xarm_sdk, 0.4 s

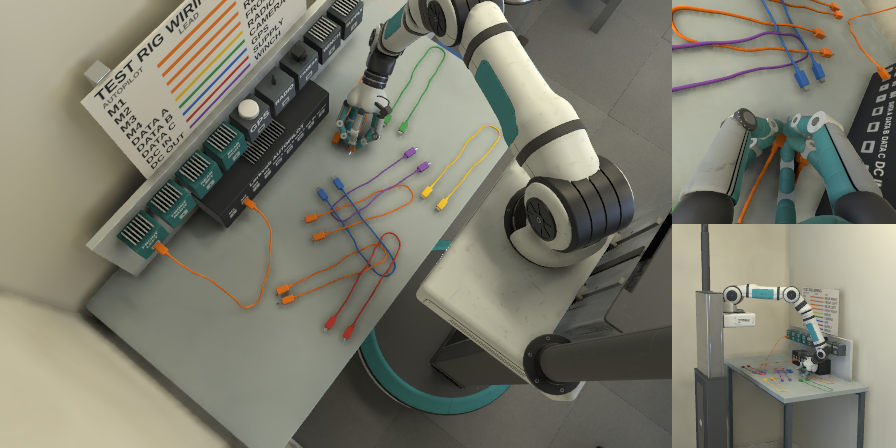R 499 -84 874, -20 73 -65, 97 6 -23, 13, tips 0 -14 142, 11 -4 141, 6 9 141, -6 16 143, -14 -9 143. Base. Camera 192 420 2126, 16 -24 -96, -79 -61 2
arm.set_servo_cartesian([498.8, -83.8, 874.3, -160.3, -46.0, 79.0])
arm.set_gripper_position(68)
arm.move_thumb(0.0, -14.3, 142.3)
arm.move_index(10.8, -3.7, 141.0)
arm.move_middle(6.4, 9.4, 140.8)
arm.move_ring(-6.0, 16.2, 143.2)
arm.move_little(-14.4, -9.5, 143.0)
base.move(0.0, 0.0, 0.0)

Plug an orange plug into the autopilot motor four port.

arm.set_servo_cartesian([499.1, -83.5, 876.9, -160.3, -46.0, 79.1])
arm.set_gripper_position(0)
arm.move_thumb(0.0, -8.1, 139.1)
arm.move_index(1.7, -0.7, 135.5)
arm.move_middle(1.6, 2.1, 136.0)
arm.move_ring(-0.7, 1.4, 134.5)
arm.move_little(-1.9, 0.5, 134.4)
base.move(-0.1, 0.1, 0.0)
